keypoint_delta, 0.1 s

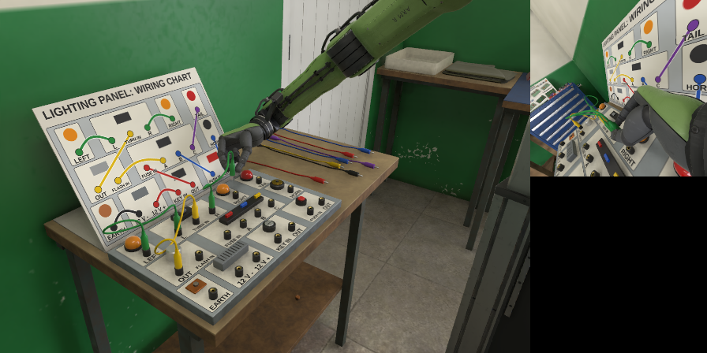R -70 417 832, 0 41 -91, -100 1 1, 1, tips 14 36 124, 16 59 125, 7 45 62, -10 44 55. Camera 1332, 0 47 88, 100 -1 0

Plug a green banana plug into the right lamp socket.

R505504499495496498504496498t501509498i501491497m500500500r500500500
